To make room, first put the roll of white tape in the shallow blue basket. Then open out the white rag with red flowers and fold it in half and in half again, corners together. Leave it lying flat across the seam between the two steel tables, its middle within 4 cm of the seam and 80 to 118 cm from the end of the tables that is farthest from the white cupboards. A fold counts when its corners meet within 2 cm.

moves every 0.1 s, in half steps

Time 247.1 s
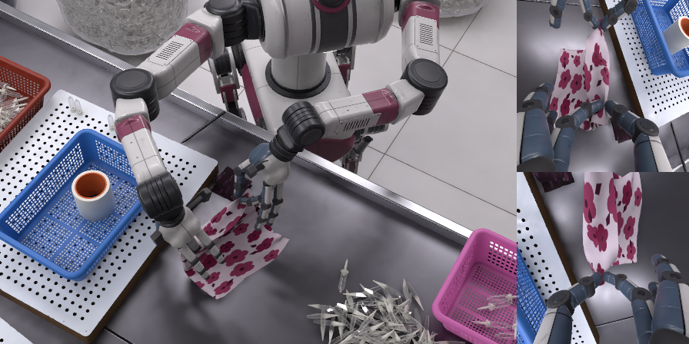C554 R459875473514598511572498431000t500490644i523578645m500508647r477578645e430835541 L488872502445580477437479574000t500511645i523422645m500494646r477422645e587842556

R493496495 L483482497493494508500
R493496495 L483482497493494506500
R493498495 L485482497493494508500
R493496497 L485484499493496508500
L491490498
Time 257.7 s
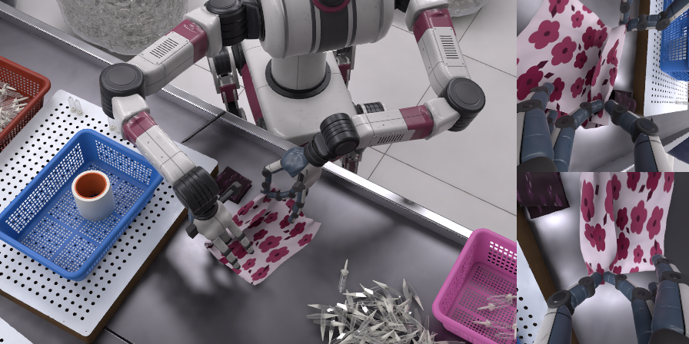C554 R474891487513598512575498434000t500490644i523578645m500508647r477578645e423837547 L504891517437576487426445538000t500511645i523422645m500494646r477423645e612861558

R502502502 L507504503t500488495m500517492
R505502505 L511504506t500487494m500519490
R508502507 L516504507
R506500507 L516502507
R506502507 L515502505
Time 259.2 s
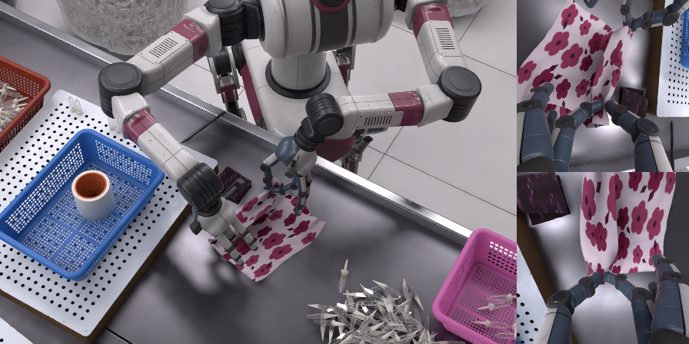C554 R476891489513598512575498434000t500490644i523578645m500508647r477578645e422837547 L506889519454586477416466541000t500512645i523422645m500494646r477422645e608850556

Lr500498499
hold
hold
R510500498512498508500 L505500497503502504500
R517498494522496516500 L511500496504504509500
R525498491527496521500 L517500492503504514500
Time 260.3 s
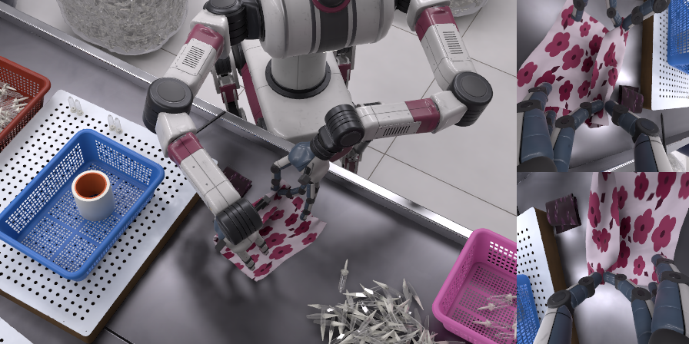C554 R483890487488590542574536444000t500490644i523578645m500507647r477578645e451833532 L510888518442580484424453544000t500512645i523420644m500494646r477420644e615856558

R514506497515498513500e566502482 L505508495502504508500
R508512498505498505500e529500494 L504514497
R502516500e510500498 L502518500
R504518499e506500499 L502520500
R502514500 L500514498
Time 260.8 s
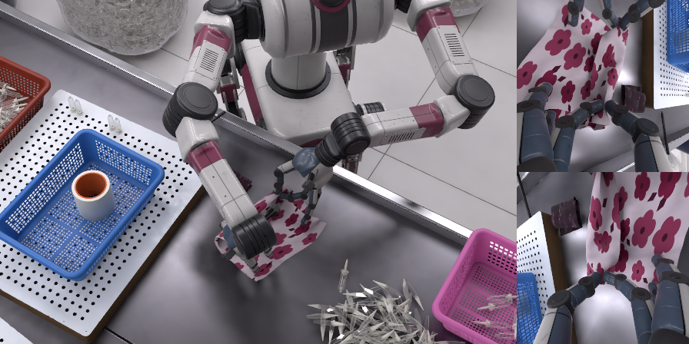C554 R485893487483586548573544448000t500490644i523578645m500507647r477578645e461833530 L511891517439578486426450545000t500512645i523420644m500494646r477420644e617860559

Lt500493498m500510496
R500502500 L502506502t500491497i500501501m500512495r500501500
L505506505t500490496m500514494r500501501
L508506509t500489495m500516492
L508506509t500488494i500501501m500517491
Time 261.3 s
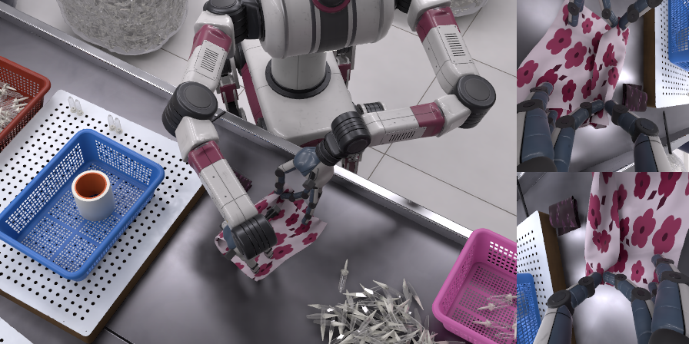C554 R485893487483586548573544447000t500490644i523578645m500507647r477578645e460833530 L512892518439578485426451546000t500512645i523421645m500494646r477422645e618860560

L508506507t500487494i500501500m500519490
L508506509r500499499
L508506509
L508506507
L505504505
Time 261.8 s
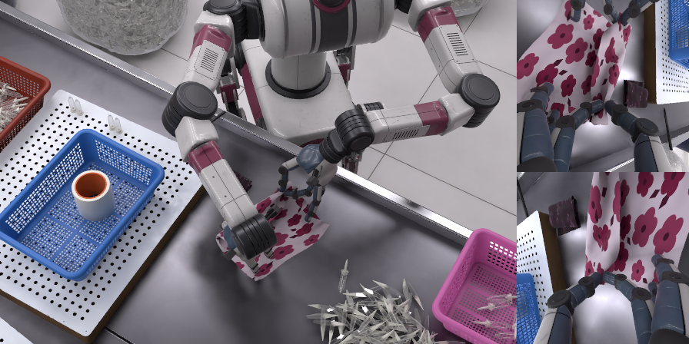C554 R485893487483586548573544447000t500490644i523578645m500507647r477578645e460833530 L514892519439578485426451546000t500512645i523422645m500494646r477425646e620860560

hold
L500494500502498502500
L496484499502498500500
L485482497498494490500t500488495i500501500m500516492
L474490495494490481500t500492497m500511495e454464483
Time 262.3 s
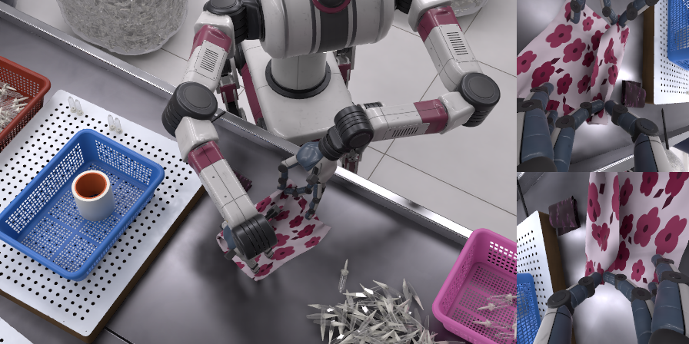C554 R485893487483586548573544447000t500490644i523578645m500507647r477578646e460833530 L513890520442580484424453544000t500512645i523422645m500494646r477423645e619857559

L466494493493488475500t500494497i500499500m500509496
R500502500 L470498494493488475500r500498500
L481498496494492483500t500493497m500510496
Li500499500m500509496
Lr500500499
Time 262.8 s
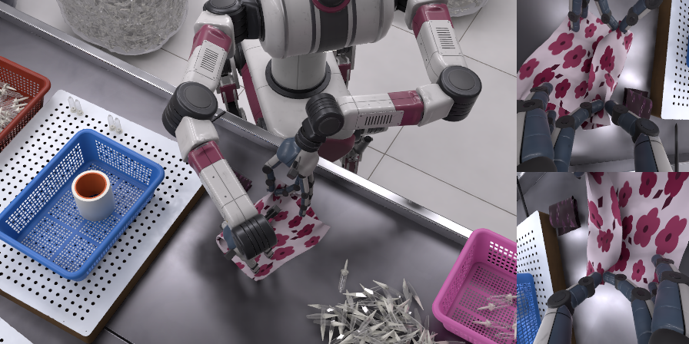C554 R485893487483586548573544447000t500490644i523578645m500507647r477578645e461833530 L507889518457587476414468540000t500512645i523421645m500494646r477420645e607849556

hold
Lr500499499
L496504501496502493500i500500499
L490510502490506482500
L487516505486508472500
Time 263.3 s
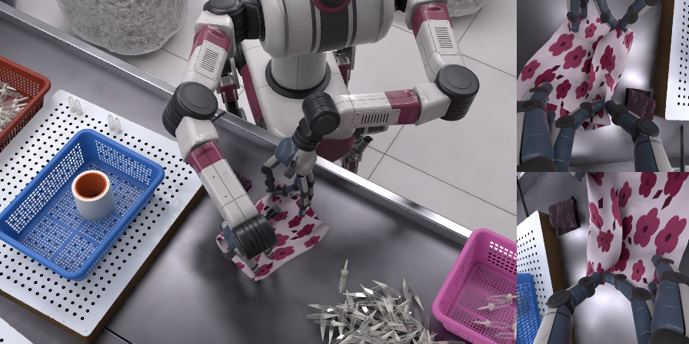C554 R485893487483586548573544447000t500490644i523578645m500507647r477578645e460833530 L507890518462589474413475543000t500512645i523421644m500494646r477420644e605847556

L487518505486508470500i500499500
L488520502486506470500
L488520502488506474500
L492522502490506480500
L496524503493504485500
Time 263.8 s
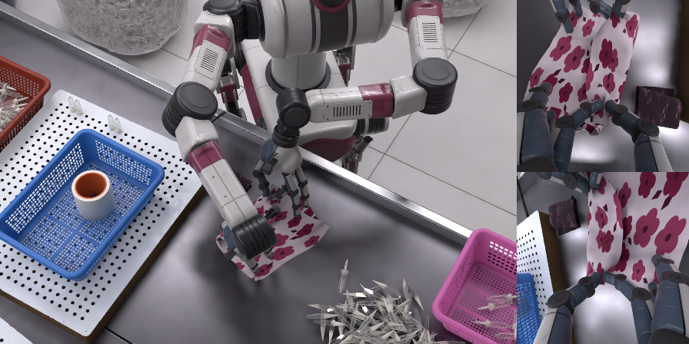C554 R485893487483586548573544447000t500490644i523578645m500507647r477578645e461833530 L504895519481592465413501550000t500512645i523420644m500494646r477420644e593841556

L498524502494504489500
L498524500494504491500
L498520500494502493500t500495498i500498499m500507497r500498499
L498512500t500503499i500489494m500497499r500490495
Lt500511500i500486492m500486500r500483490
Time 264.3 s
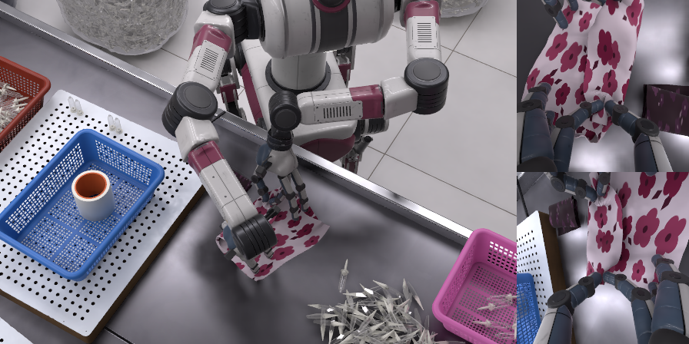C554 R485893487483586548573544447000t500490644i523578645m500507647r477578645e460833530 L504900519487591461415510551001t500512645i523417643m500493646r477417642e589842556

Lt500514500i500487491m500483500r500487491
Li500488491m500485501r500487490
Li500490492
hold
Lm500499500
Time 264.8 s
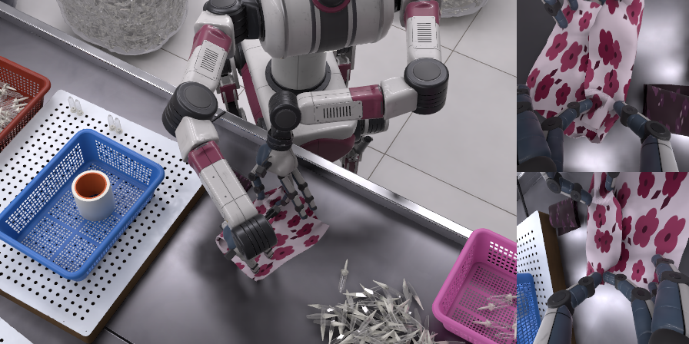C554 R485893487483586548573544447000t500490644i523578645m500507647r477578645e461833530 L504900519487591461415510551031t500525645i523399630m500476647r477399630e589842556

Lr500499499
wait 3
L500490500
L500474500
L504466499
L507466496
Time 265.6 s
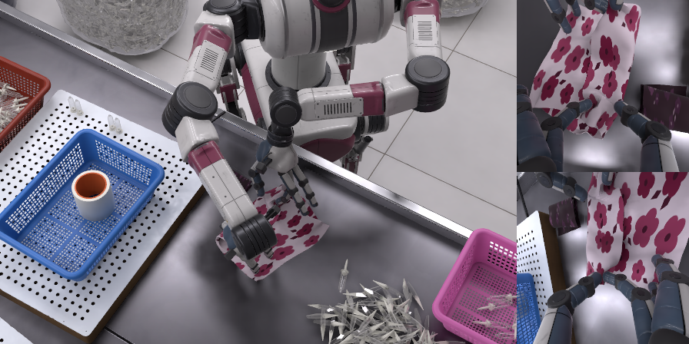C554 R485893487483586548573544447000t500490644i523578645m500507647r477578645e460833530 L504896519487591461415510551032t500526645i523398629m500476647r477398629e590839556

L517476492504496499500
L529488490510490500500
L540500485515486501500
L548508484515484501500
L550512483515484501500
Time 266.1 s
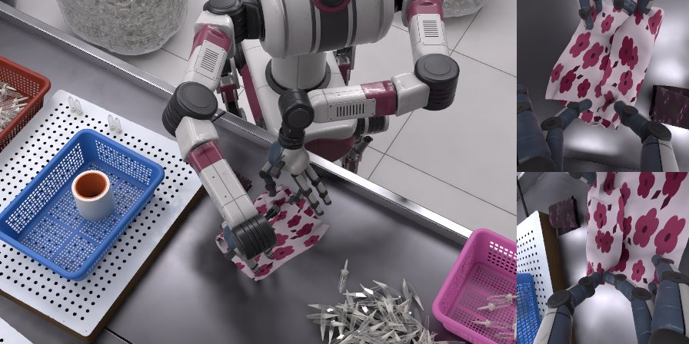C554 R485893487483586548573544447000t500490644i523578645m500507647r477578645e460833530 L512893517490594468410505544032t500526645i523398629m500476647r477398629e595839556

L552512483516484501500
L552512483516484501500
L552512483515484501500
L540508485511486502500
L521504492506492501500
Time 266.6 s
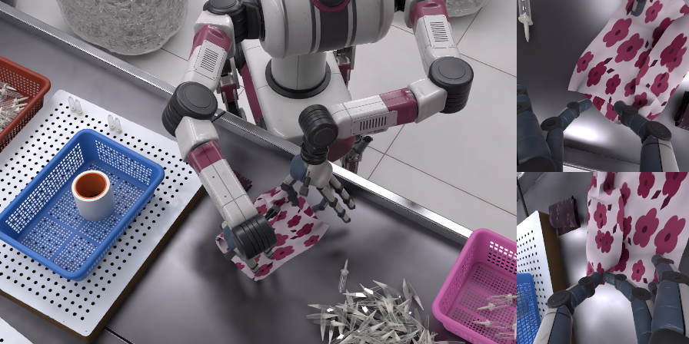C554 R485893487483586548573544447000t500490644i523578645m500507647r477578645e460833530 L525896513492598479405499531032t500526645i523398629m500476647r477398629e603841556

hold
hold
L498518502
L496536503e498526498
L496538499
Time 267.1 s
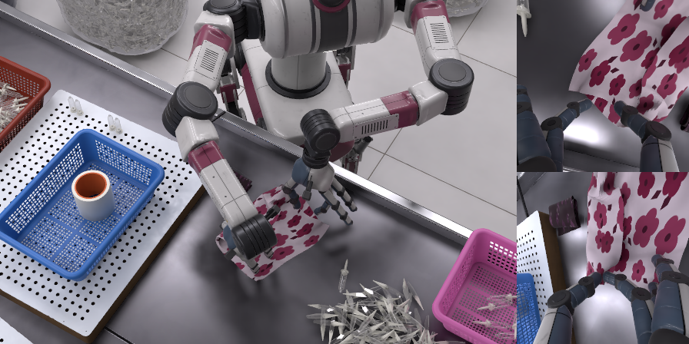C554 R485893487483586548573544447000t500490644i523578645m500507647r477578645e461833530 L526899513493598480405499530032t500526645i523398629m500476647r477398629e603844556

L497526495
L497512496
Lt500505500m500495500
L498506500t500509500m500491500
L496506501t500510500m500490500
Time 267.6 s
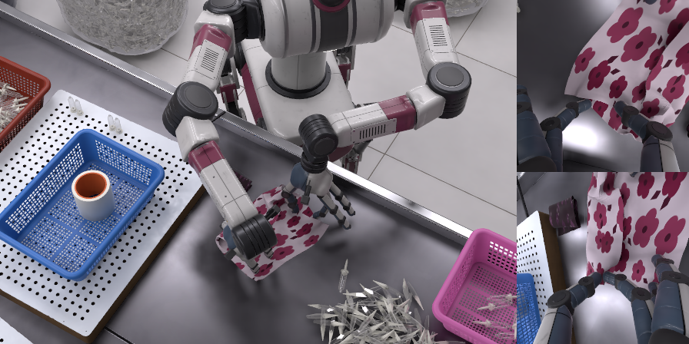C554 R485893487483586548573544447000t500490644i523578645m500507647r477578645e461833530 L525903512493598480405499530035t500528644i523398629m500475646r477398629e602846556

L494506501t500509501m500490501
L494506501t500507501m500491501
L494506501t500506501
L496506501
Lt500499500m500501501r500500501
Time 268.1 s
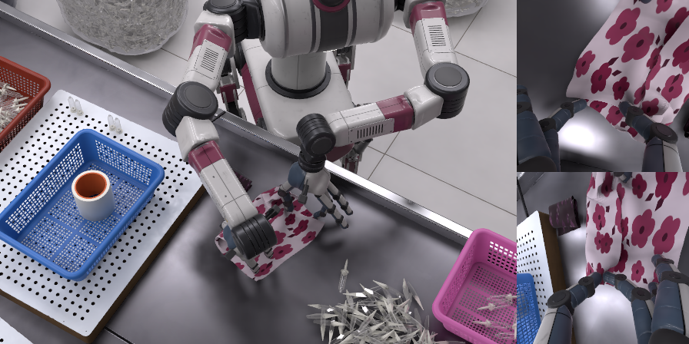C554 R485893487483586548573544447000t500490644i523578645m500507647r477578645e461833530 L524903513493598480405499530048t500534645i523398629m500468646r477398629e601846556

L500502500t500494499i500503503m500509499r500503503
L500490500t500489498i500506505m500516497r500506505
L498474500t500488498m500517496r500508507
L498462500t500492499i500506505m500509499r500507505
L500464500t500507502i500495496m500488504r500492493
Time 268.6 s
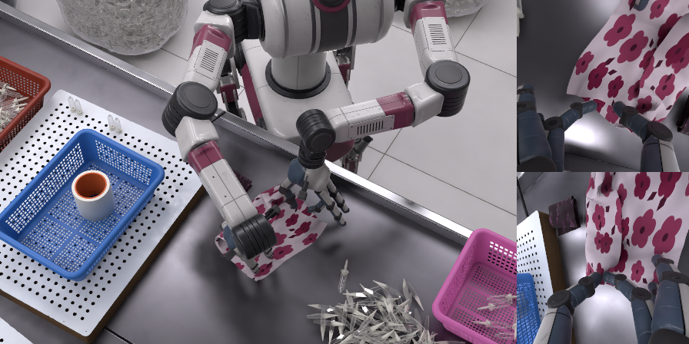C554 R485893487483586548573544447000t500490644i523578645m500507647r477578645e460833530 L523898513493598480405499530021t500523643i523403634m500484643r477406637e601843556

L500478500m500485504r500491492
hold
L500500500
Lt500502500
hold
L500502500t500495500m500505500
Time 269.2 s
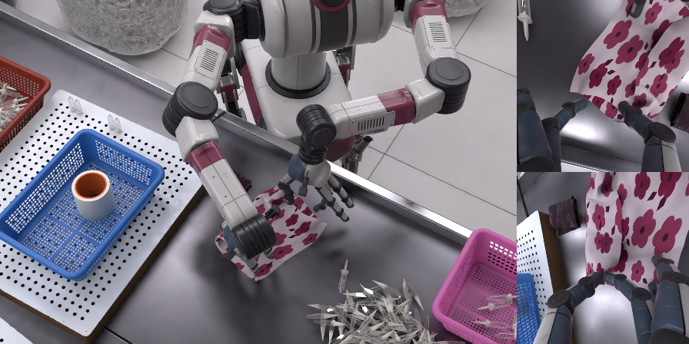C554 R485893487483586548573544447000t500490644i523578645m500507647r477578645e461833530 L523895513493598480405499530045t500532645i523398630m500470647r477397629e601842556

L502508500500496500500
L502514502500492500500t500495500m500505500
L502516502500490500500t500495500m500505500
L502514502500490500500t500495500m500505500
L502514502500490500500t500496499m500505499r500501501
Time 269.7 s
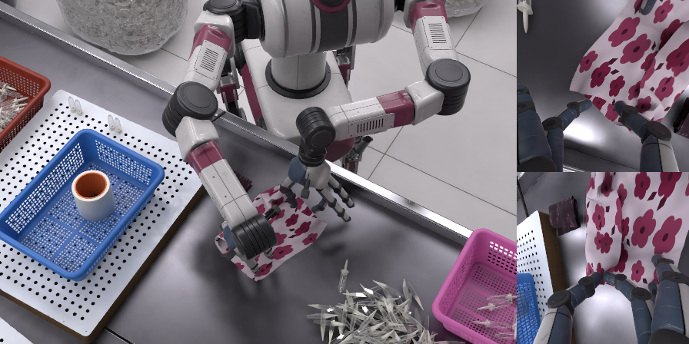C554 R485893487483586548573544447000t500490644i523578645m500507647r477578645e461833530 L524898513494598480403499524031t500526645i523398630m500477647r477397629e601843556

L502514502500490500500t500498500m500502500r500500501
L502516500t500496499m500505499r500501501
L500518498500496500500t500499500m500500501r500500501
L497518496m500499500r500500499
L497514495r500498498
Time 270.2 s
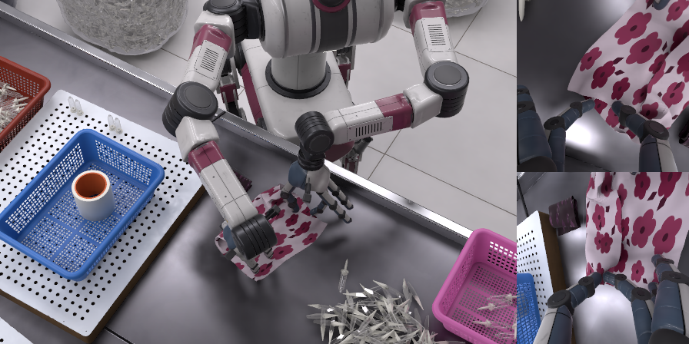C554 R485893487483586548573544447000t500490644i523578645m500507647r477578645e461833530 L524902513495598479402499519024t500522645i523398630m500480647r477399631e600845556

L499508496m500499500
L500506498t500508501m500492501
L498506500t500514501m500486501
L496506501t500516500m500484500
L496506501t500514500m500484500
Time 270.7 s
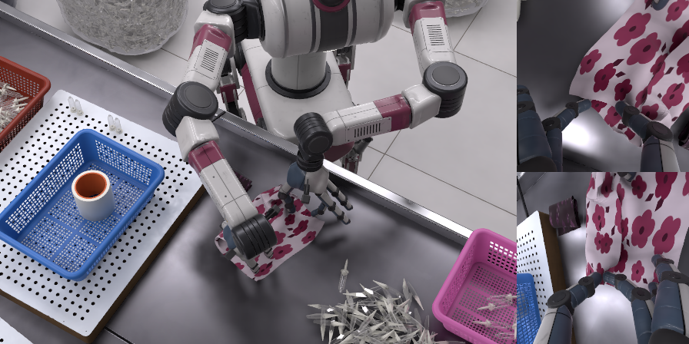C554 R485893487483586548573544447000t500490644i523578645m500507647r477578645e461833530 L523903513495598479402499519039t500530645i523398630m500473646r477397629e600845556

L496506501t500511500m500487501
Lm500489501
L498504502t500499500m500500501r500501501
L498504502t500490499i500502502m500511499r500505504
Lt500485498i500505504m500519497r500506505
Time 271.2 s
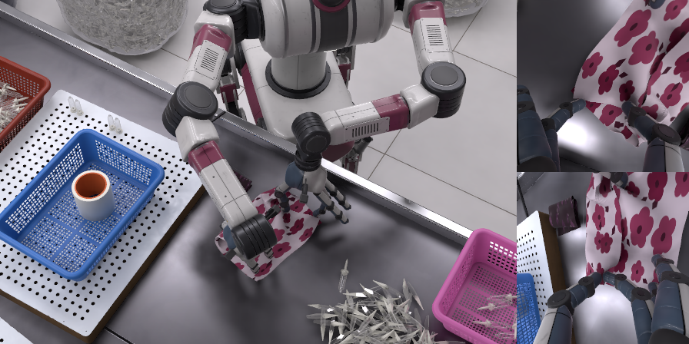C554 R485893487483586548573544447000t500490644i523578645m500507647r477578645e461833530 L523903513495598479402499518050t500536644i523398630m500468645r477398630e599845556

Lt500486498i500508507m500520496r500506505
L500498500t500488498r500506505
L500482500t500493500i500506505m500504501r500506505
L500466500t500497501i500507505m500498503r500507505
L500460500t500505502i500496497m500488504r500497498
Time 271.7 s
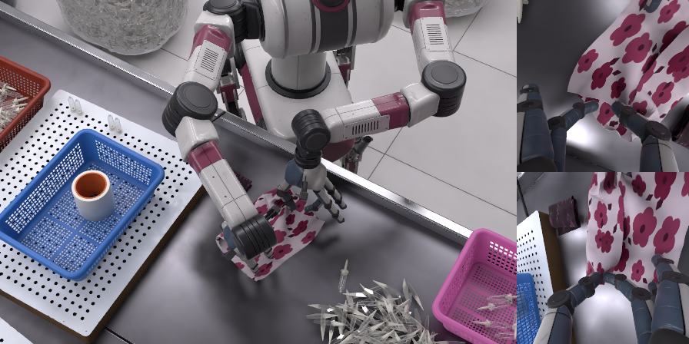C554 R485893487483586548573544447000t500490644i523578645m500507647r477578645e460833530 L522899513495598479402499518018t500522643i523408638m500486644r477407637e599843556

L500466500t500511502i500493494m500483503r500492493
L500482500i500491493
hold
L500500498t500504500i500495496
Li500496496
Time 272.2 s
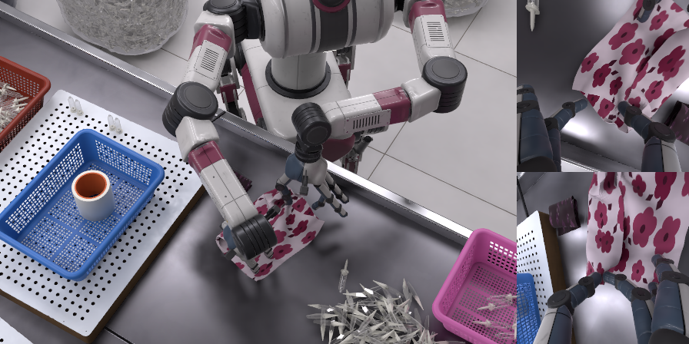C554 R485893487483586548573544447000t500490644i523578645m500507647r477578645e461833530 L522895513495598479402499519045t500532645i523401633m500469647r477404635e599841556

L498500500t500497500i500496496m500503500r500494494
R498496500500500500500 L489498504496510501500t500495500m500505500
R498490498498502498500 L477496509492524500500m500505500
R496488499490506490500e471472510 L470494512490532500500t500495500m500505500
R494492499482508481500 L470492512488534501500t500495500m500505500
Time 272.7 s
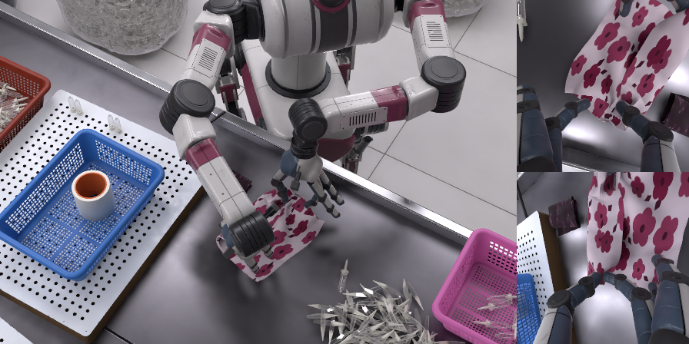C554 R485892487486588545573540445000t500490644i523578645m500507647r477578645e458830531 L518894515492597476405500532036t500528645i523401633m500474647r477402633e598840556

R492494500477512478500 L468492513488534502500t500495500m500505500
R492496500477512476500 L470496512488532502500t500498500m500504499
R494498499477512476500 L470500512490532502500t500499500m500502500
R494500499477512476500e422506535 L472504512490532502500t500497500i500496497m500505499r500496496
R496498499482508483500 L476512511492528502500t500499500m500500501r500495496
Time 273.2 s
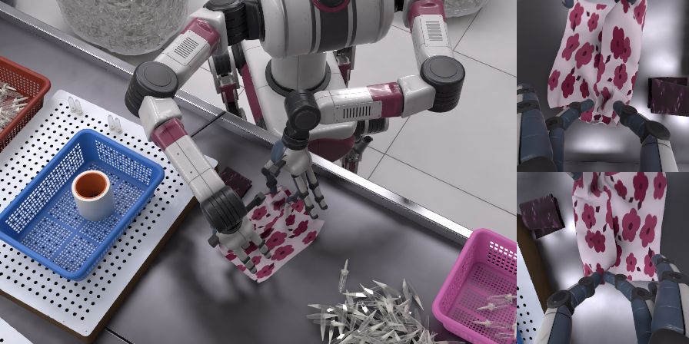C554 R484891486508596526572512432000t500490644i523578645m500507647r477578645e438826539 L510893518482594470419504559026t500524645i523401632m500480646r477402633e597840556

L481520508494524501500t500499500i500496496m500499500
L489524504496514501500i500498498r500497498
L496524501r500497497
R498500500 L498526500
L500526500
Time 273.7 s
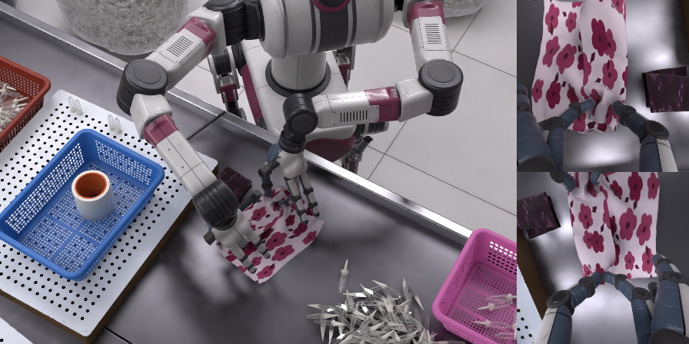C554 R483891486512597522571507430000t500490644i523578645m500507647r477578645e435827540 L507899519479593469426505567026t500523645i523397629m500479646r477398630e597843555

L500518500
hold
hold
Lt500498500m500502500
L500500500500502500500t500495500m500504500
Lm500504500
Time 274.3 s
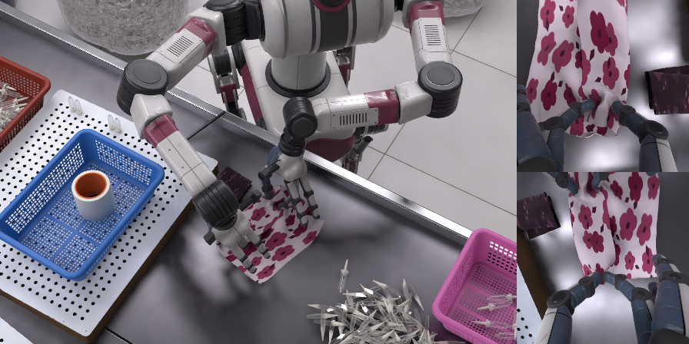C554 R483891486512597522571507430000t500490644i523578645m500507647r477578645e435827540 L507901519478593469426505567023t500521645i523397629m500480646r477397629e597845555

Lt500495500m500504500
Lt500495500m500504500
Lt500495500m500504500
Lt500495500m500504500
Lt500495500m500505500
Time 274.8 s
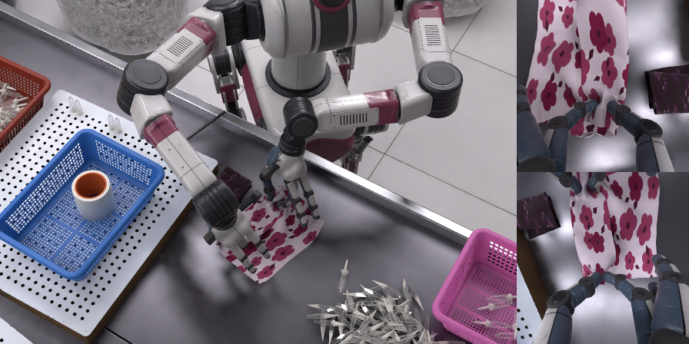C554 R483891486512597522571507430000t500490644i523578645m500507647r477578645e435827540 L507901519478593469427505568012t500515645i523397629m500486646r477397629e597845555

Lt500495500m500505500
Lt500495500m500505500
Lt500495500m500505500
Lt500495500m500505500
Lt500495500m500506500
Lt500494499m500507499
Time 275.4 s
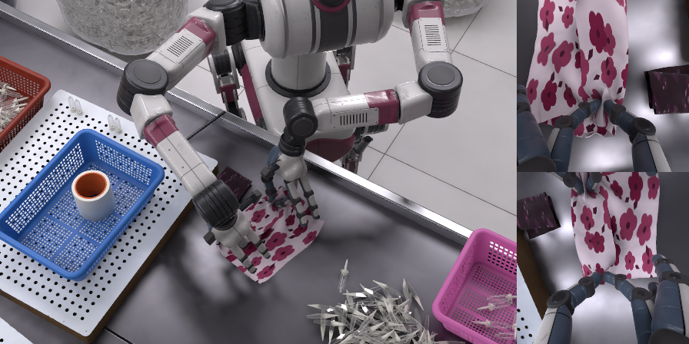C554 R483891486512597522571507430000t500490644i523578645m500507647r477578645e435827540 L507901519478593469427505568001t500509646i523397629m500491649r477397629e597845555

Lt500496498m500506497
Lt500490496i500503503m500514494r500503503
Lt500485493i500506505m500521489r500506505
Lt500483492i500506505m500524488r500506505
Li500506505r500506505
Li500506505r500506505
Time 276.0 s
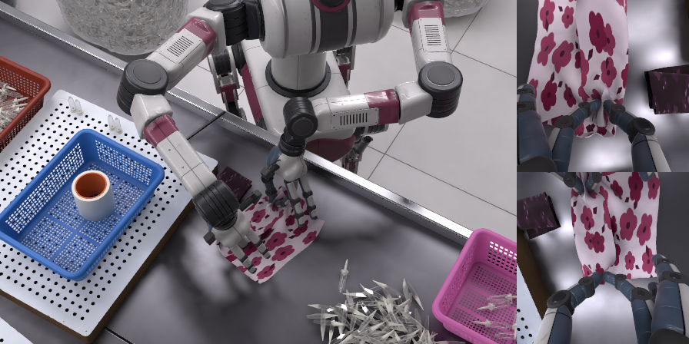C554 R483891486512597522571507430000t500490644i523578645m500507647r477578645e435827540 L507901519478593469427505568000t500509646i523404635m500491648r477404634e597845555

Lt500484492i500506505r500507505
Li500507505r500507505
hold
Lr500505503
Li500502501
Li500502501
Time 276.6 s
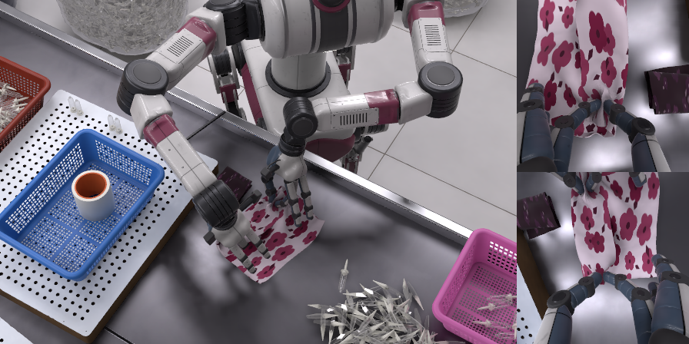C554 R483891486512597522571507430000t500490644i523578645m500507647r477578645e435827540 L507901519478593469427505568000t500509646i523411640m500491648r477413641e597845555

Li500502501r500503502
Li500503502r500503502
Li500504502
Lr500501500
Li500501501r500499499
Li500502501r500500499
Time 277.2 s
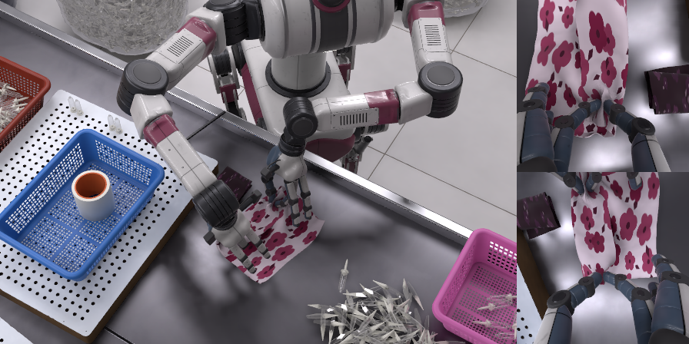C554 R483891486512597522571507430000t500490644i523578645m500507647r477578645e435827540 L507901519478593469427505568000t500509646i523416643m500491648r477417643e597845555

L502500500i500501500r500502501
L505490495500500502500i500498499r500504502
L508474490i500500499r500504502e510498500
L512466487502500502500i500501500
L512464487502500502500i500500499r500502501
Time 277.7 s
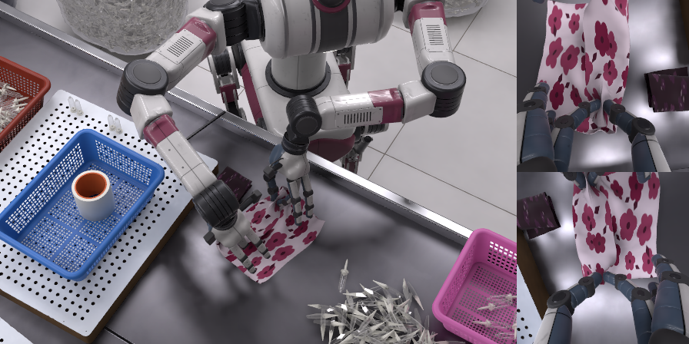C554 R483891486512597522571508430000t500490644i523578645m500507647r477578645e435827540 L509897518477593470426504568000t500509646i523418643m500491648r477420645e599844555

L514464487502502502500i500503501r500502501
L512466487502502502500i500504502
L508478490i500505502r500501500
L503490495500500502500
hold
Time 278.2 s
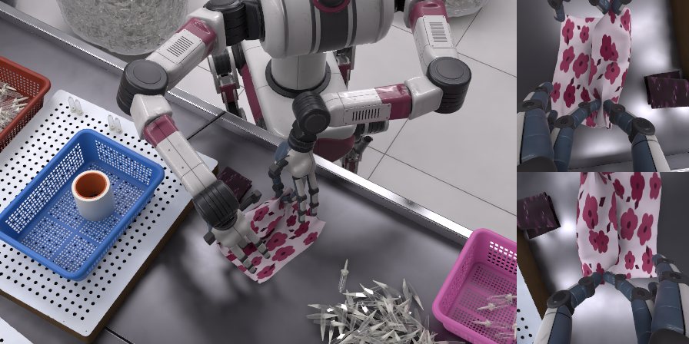C554 R483891486512597522571507430000t500490644i523578645m500507647r477578645e435827540 L511890515476593471427502568000t500509646i523422645m500491648r477423645e601841556

hold
R517498484495502495500 L520502490497498496500
R535496470492502489500 L538502478495498495500
R544500464489500488500 L547504472495498495500
R542506465490500490500 L544508474497498495500
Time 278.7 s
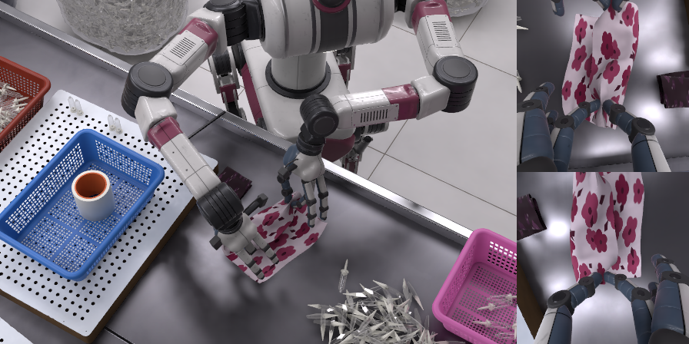C554 R488890482516597519571502430000t500490644i523578645m500507647r477578645e438828538 L516890512478592469426505567000t500509646i523423645m500491648r477422645e605841556

R536512468490502492500 L538514478497498495500
R535518472492500493500 L535520480495498495500
R530524477494500493500 L529524484495500495500
R525526481494500493500 L523524485
R514526489 L513524493
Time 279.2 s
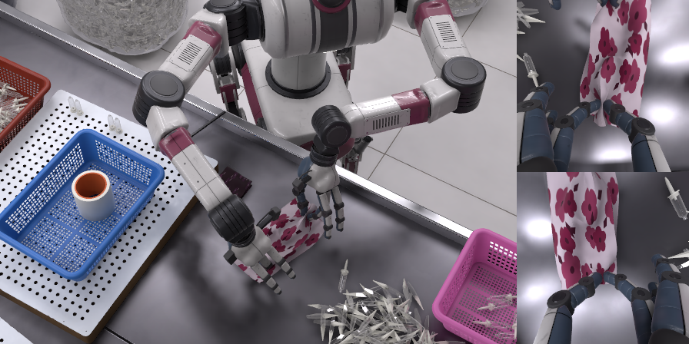C554 R498896474523596512571492430000t500490644i523578645m500508647r477578645e444831535 L526895506482592465426511567000t500509646i523423645m500491648r477422645e610842557

R505522497500500502500 L504524499500500502500
R498522502 L498524502502502502500
R496520503503498504500 L496524503503502504500
R496514501 L496516503
hold
